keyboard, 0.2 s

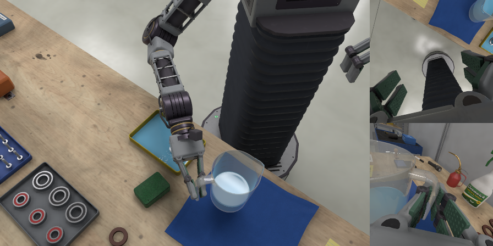R 34 710 302, 23 30 -92, -97 1 -24, 9. L 408 463 468, 0 100 0, -99 0 -10, 112. Camera 879, 0 81 58, 100 0 0

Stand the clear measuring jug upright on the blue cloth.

R> d18 f10 s17 x9
